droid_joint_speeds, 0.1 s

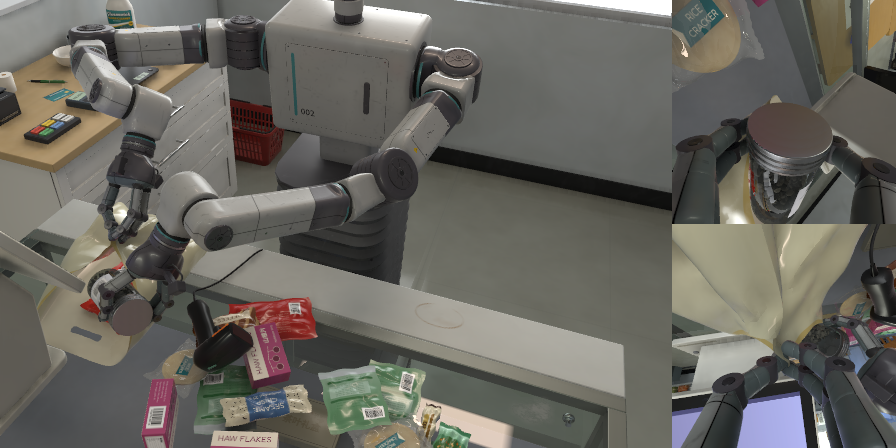R joints 96 61 -83 110 -120 64 147, 635 -230 1103, 72 7 -69, 0 99 11, 0, tips 0 -4 146, 12 6 147, -12 4 146. L joints 78 -7 -43 40 -135 69 0, 752 -138 1041, 43 -38 -82, 70 -44 57, 55, tips 0 38 144, 12 -32 146, -12 -35 147. Torso joints 280. Camera 1291 410 1785, -75 -25 -61, -34 94 3

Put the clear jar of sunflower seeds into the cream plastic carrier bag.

[-0.04, 0.07, 0.03, 0.01, 0.08, -0.11, 0.01, 1.00, 0.000, 0.000, 0.000, 0.000, 0.000, 0.000, 0.000, 0.000, 0.000, -0.09, -0.11, 0.11, -0.23, 0.33, -0.08, -0.78, 0.68, 0.000, 0.000, 0.000, 0.000, 0.000, 0.000, 0.000, 0.000, 0.000, 0.000]
